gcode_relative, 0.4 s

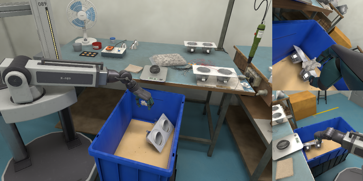R 266 569 682, 1 0 -100, 61 80 0, 43, tips 15 19 122, 21 75 123, 3 79 124, -13 77 119, -28 79 107. Camera 1016 22 1387, -71 46 -54, 54 84 1

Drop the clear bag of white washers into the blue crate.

G91 G1 X40.4 Y-27.7 Z-9.3 A0.0 B0.0 C-2.3 S51.4
M100 (thumb) 0.0 -4.3 -0.5
M100 (index) 0.0 5.2 0.2
M100 (middle) 0.3 1.7 -0.4
M100 (ring) 0.0 2.8 0.0
M100 (little) -0.1 2.8 -0.8
